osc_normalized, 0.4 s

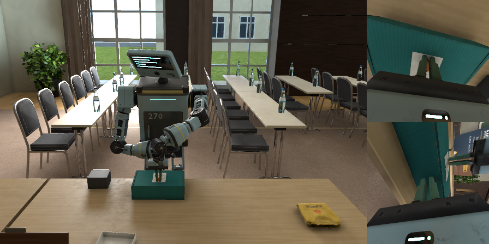R 334 -10 59, 93 0 -37, 37 1 93, 8. L 504 -11 99, -1 0 -100, -1 -100 0, 8. Base. Camera 2158 99 941, -96 2 -29, 2 100 1

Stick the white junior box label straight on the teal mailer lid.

[0.020, 0.000, 0.000, 0.000, 0.000, 0.000, 0.83, 0.000, 0.000, 0.000, 0.000, 0.000, 0.000, 0.84, 0.000, 0.000, 0.000]
